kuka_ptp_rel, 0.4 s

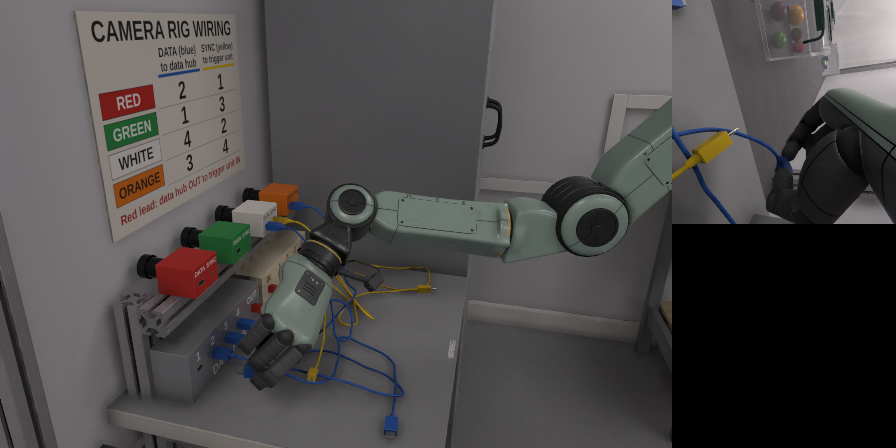R joints -34 37 60 45 -64 -111, 625 535 69, 50 40 -76, -57 82 6, 4, tips 22 39 128, 24 71 131, 8 54 75, -14 52 67. Torso joints 631. Camera 197 963 512, 53 -77 -36, -83 -56 0

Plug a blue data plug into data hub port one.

PTP_REL {A1 -1.24, A2 -0.95, A3 -1.70, A4 -6.20, A5 14.38, A6 8.67}
GRIP(0.0)
SET_thumb({thumb_x 0.7, thumb_y 4.6, thumb_z -1.8})
SET_index({index_x 1.0, index_y -4.2, index_z -1.8})
